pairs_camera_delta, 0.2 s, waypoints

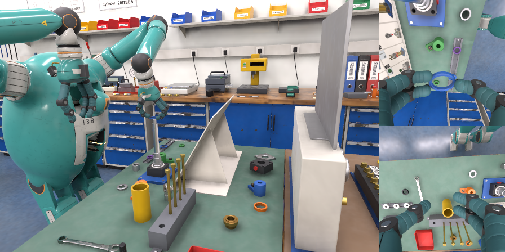R -300 -32 730, 4 96 27, 33 -26 91, 34, tips 0 -26 145, 12 25 146, -12 25 146. L -143 -32 1096, 13 84 52, -94 -6 33, 30, tips 0 26 129, 12 -21 130, -12 -23 131. Base. Camera 457, -4 -96 -26

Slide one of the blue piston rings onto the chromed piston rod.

R: position x=+0 y=+0 z=+0 rotation rx=+0.0 ry=+0.0 rz=-0.1 grip=+1 thumb thumb_x=+0 thumb_y=+0 thumb_z=+0 index index_x=+0 index_y=+0 index_z=+0 middle middle_x=+0 middle_y=+1 middle_z=+0 | L: position x=+2 y=-23 z=-43 rotation rx=+0.1 ry=+0.0 rz=+0.0 grip=-15 thumb thumb_x=+0 thumb_y=-6 thumb_z=-2 index index_x=+0 index_y=+3 index_z=-1 middle middle_x=+0 middle_y=+6 middle_z=-2 | base forward=+0 left=+0 turn_left=+0.0
